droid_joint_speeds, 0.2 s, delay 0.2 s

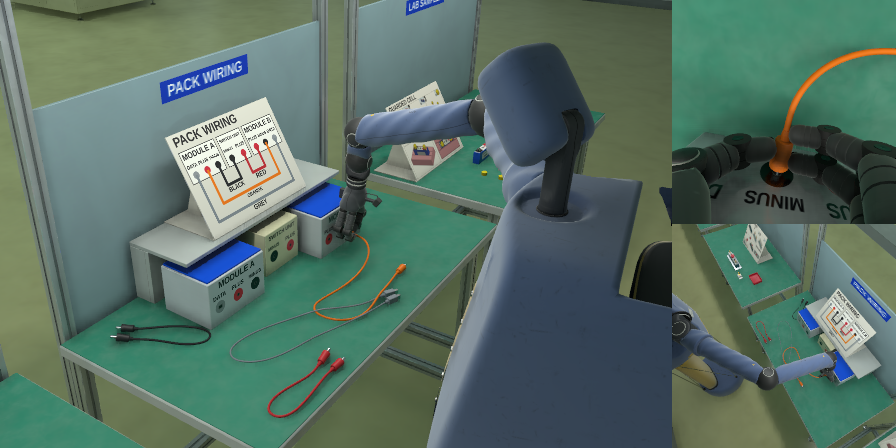R joints 96 68 -120 64 -63 11 0, 739 -863 49, 10 -2 -100, 3 100 -1, 10, tips 0 -19 158, 15 14 160, -15 15 160. Torso joints 789. Base. Camera -50 917 1124, 38 -80 -47, -90 -43 1

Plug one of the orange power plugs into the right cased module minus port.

[-0.04, -0.09, 0.01, -0.14, 0.00, 0.06, -0.03, 1.00, 0.000, 0.000, 0.000, 0.000, 0.000, 0.000, 0.000, 0.000, 0.000, 0.000, 0.000, 0.000, 0.00]
